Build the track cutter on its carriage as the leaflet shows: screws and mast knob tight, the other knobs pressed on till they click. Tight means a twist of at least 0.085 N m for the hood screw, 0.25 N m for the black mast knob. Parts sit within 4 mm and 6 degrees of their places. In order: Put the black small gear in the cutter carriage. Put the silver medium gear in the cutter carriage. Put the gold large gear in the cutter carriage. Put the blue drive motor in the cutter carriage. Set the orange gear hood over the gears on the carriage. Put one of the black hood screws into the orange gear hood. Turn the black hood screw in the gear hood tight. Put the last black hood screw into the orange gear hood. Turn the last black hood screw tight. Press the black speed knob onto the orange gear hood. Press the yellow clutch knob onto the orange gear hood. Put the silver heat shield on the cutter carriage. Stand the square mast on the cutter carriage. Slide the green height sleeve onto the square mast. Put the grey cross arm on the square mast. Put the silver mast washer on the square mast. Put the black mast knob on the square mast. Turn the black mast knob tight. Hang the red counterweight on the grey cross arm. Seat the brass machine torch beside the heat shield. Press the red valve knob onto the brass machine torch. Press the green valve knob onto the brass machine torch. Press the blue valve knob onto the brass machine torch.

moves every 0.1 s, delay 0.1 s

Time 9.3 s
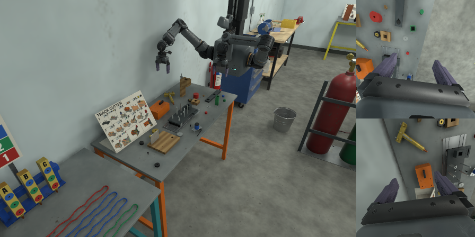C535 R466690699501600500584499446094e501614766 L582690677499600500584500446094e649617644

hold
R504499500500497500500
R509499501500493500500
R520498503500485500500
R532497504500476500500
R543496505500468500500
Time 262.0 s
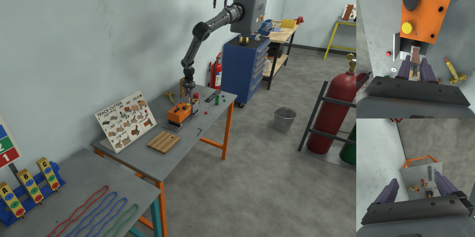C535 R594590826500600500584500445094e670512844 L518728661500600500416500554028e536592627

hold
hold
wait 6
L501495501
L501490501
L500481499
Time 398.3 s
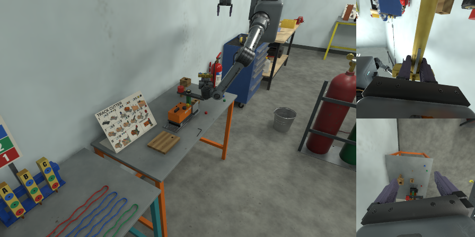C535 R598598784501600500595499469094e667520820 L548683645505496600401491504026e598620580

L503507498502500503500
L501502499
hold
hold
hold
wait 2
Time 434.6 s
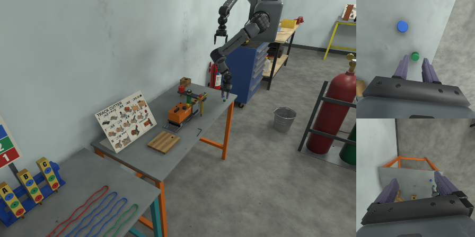C535 R599666805500600500595500469094e646550839 L605762709500600499584499446036e572644660

L500515500501500500500
L499511500
L499506499
L500503500
hold
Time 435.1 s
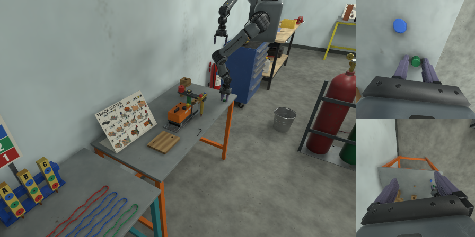C535 R599666805501600500595500469094e646550839 L605769709500600500584500446036e575647661

hold
L500499500500500501464
hold
L501500500500500500500
hold
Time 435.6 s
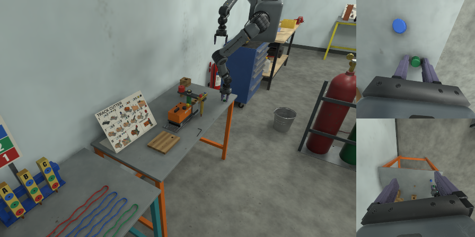C535 R599666805501600500595500469094e646550839 L605769709499600500584501446027e575647662

L500500500
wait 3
L500497500
L500494500
L500488500
L499482500
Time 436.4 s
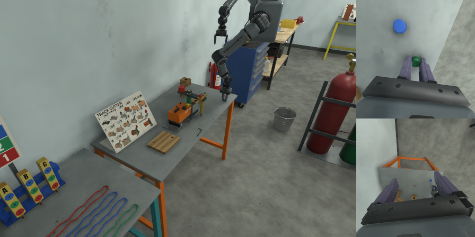C535 R599666805500600500595500469094e646550839 L605768709499600500584500446023e575647661

L497478497
L494475493500499500500
L488473486500498500500
L482472480499497500500
L477472472499496500500
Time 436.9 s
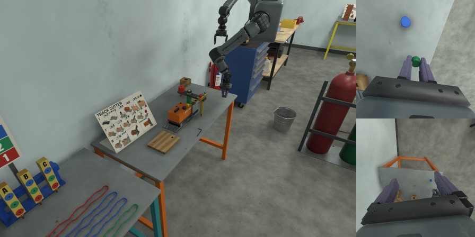C535 R599666805500600500595500469094e646550839 L601753705499600500585501448023e566638652

L473472468500495500500
L471471466500495500500
L470471467500495500500
L470472467500495500500
L470473466499495500500
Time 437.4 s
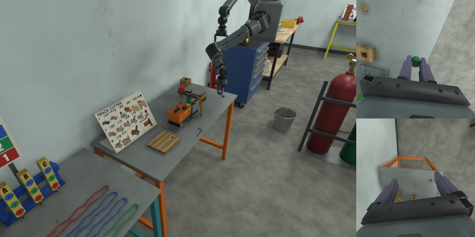C535 R599666805500600500595500469094e646550839 L587739690499600500589501455023e560625634

L471473466499495500500
L471472466500495501500
L470471466500495501500
L470471466500495500500e510469465
L470471466499495500500
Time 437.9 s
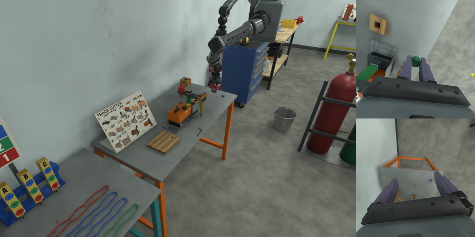C535 R599666805500600500595500469094e646550839 L571723671498600500593502464023e561609612

L471471466499495500500
L471472466500495500500
L471473466500495500500
L474477469500496501500
L477483473499496501500
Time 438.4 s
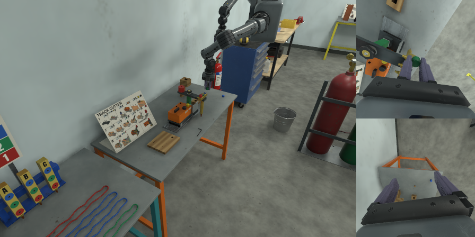C535 R599666805500600500595500469094e646550839 L555707652498600499596502473023e570595594

L483493480499497500500
L488503487
L495512493
L499516498
L500513500
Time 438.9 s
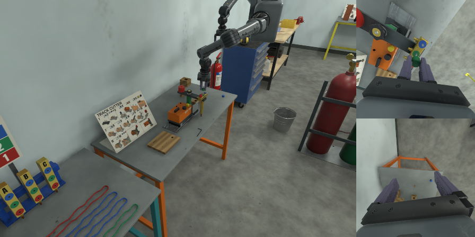C535 R599666805500600500595500469094e646550839 L546706642498600499597502477023e574594590

L500508500
L500504500
hold
hold
hold
L500502500
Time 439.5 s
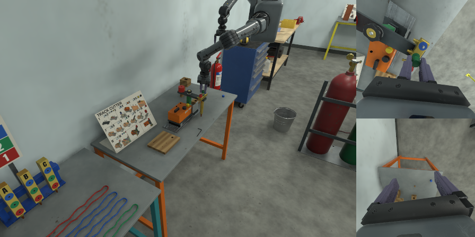C535 R599666805501600500595500469094e646550839 L546709643497600499597502476023e574595590

L500504499499500500500
L500505499499501500500
L500505500499501501500
L500505500
L500505500e497499503
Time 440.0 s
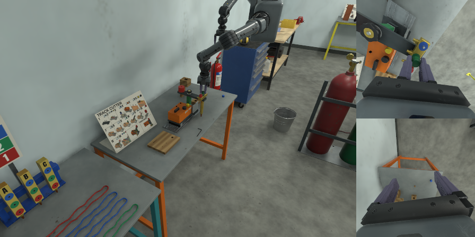C535 R599666805500600500595500469094e646550839 L546711642497600497597502476023e573596591

L500506500
L500506500
L500506500
L500506500
L500507500
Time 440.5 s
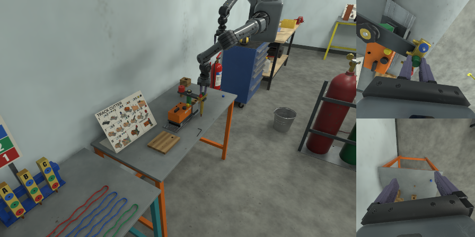C535 R599666805500600500595500469094e646549839 L546714642497600497597503476023e572596593

L500500501
L500500500
hold
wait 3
L500500500500500500514
L499500500500500500508
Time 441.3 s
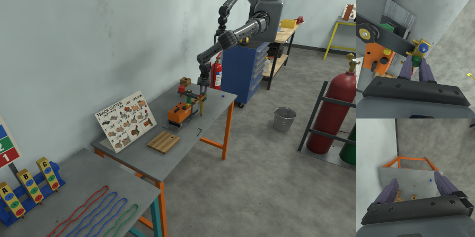C535 R599666805500600500595500469094e646549839 L546714642497600497597502476023e572596592

hold
hold
hold
hold
hold
